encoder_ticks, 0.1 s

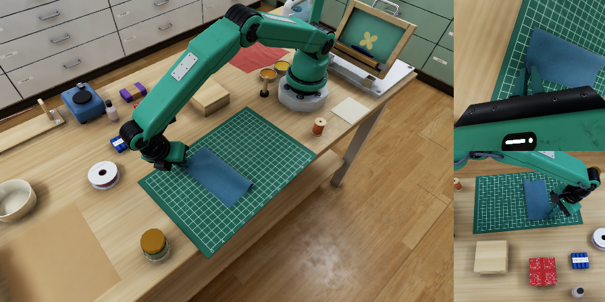R joints -44 59 62 87 140, 368 353 28, -34 -32 -88, -94 16 30, 9. Camera 208 839 718, 4 -62 -79, -100 -8 1
1550,2714,2757,3036,3640,9

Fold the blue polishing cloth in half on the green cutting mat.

1552,2718,2734,3055,3638,34
